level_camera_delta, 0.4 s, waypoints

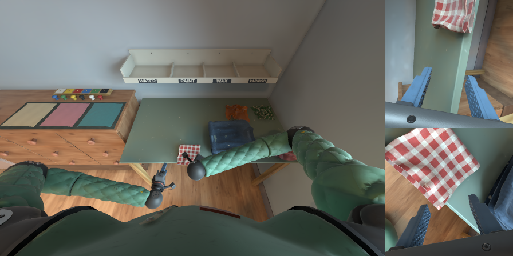R 27 765 331, 4 81 58, 51 -52 69, 59. L -174 812 302, 9 40 91, -9 91 -39, 51. Base. Head 0 52. Camera 1620, 0 79 61, 100 0 0

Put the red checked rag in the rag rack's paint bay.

R506517479525466478497 L521506498504500501500 B500500500
